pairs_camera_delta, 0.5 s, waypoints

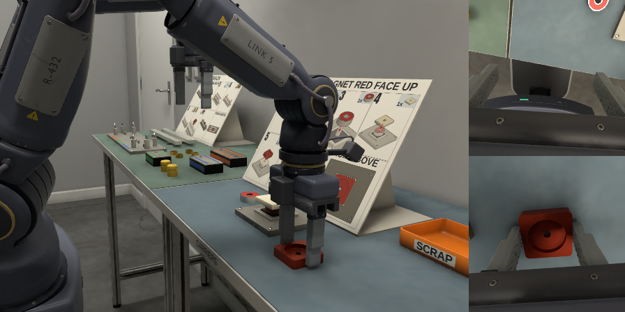R 98 139 610, -1 98 20, 45 18 -87, 56. L -91 -120 881, -1 98 20, 55 17 -82, 110. Camera 275, 1 -98 -20

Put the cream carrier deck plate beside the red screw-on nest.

R: position x=+0 y=-2 z=-1 grip=+24 | L: position x=+0 y=+0 z=+0 rotation rx=+0.0 ry=+0.0 rz=-0.1
